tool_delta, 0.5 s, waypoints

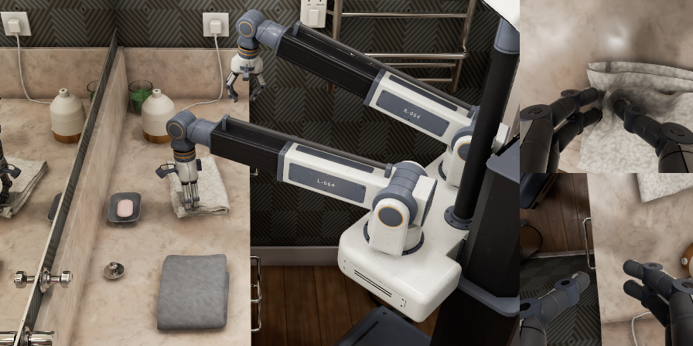R -33 1114 1737, -8 100 4, -100 -8 -2, 34, tips 0 -26 146, 12 25 147, -12 25 147. L -180 1271 1425, 4 99 -15, -31 16 94, 12, tips 0 15 146, 12 -15 147, -12 -13 147. Camera 1308, 1 63 78, 100 -1 0

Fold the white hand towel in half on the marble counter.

R500500500500500500501t500500500i500500500m500500500 L500508499502500500488t500491500i500510500m500511500
